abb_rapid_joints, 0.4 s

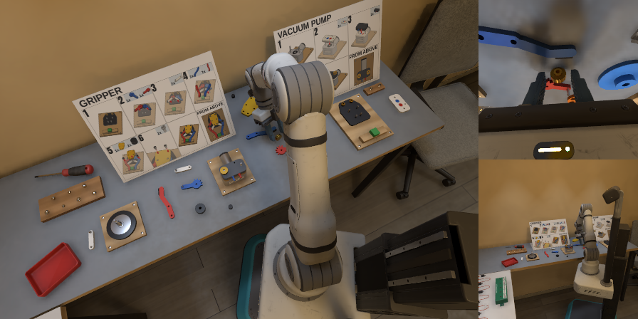R joints 70 33 103 -14 70 -20, 167 -432 827, -35 31 -88, -67 -75 0, 38. Torso joints 380. Base. Camera 196 114 1651, 10 -46 -88, -99 -14 -3
MoveAbsJ [69.7,33.3,102.6,-13.6,69.9,-20.2], vmax, fine, tool0;
g_MoveTo 38.2;
Set_torso [380.0];
Set_base [0.0,0.0,0.0];

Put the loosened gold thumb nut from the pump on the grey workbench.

MoveAbsJ [73.2,24.7,112.7,-7.6,52.6,-25.8], vmax, fine, tool0;
g_MoveTo 38.6;
Set_base [-0.2,0.0,0.0];
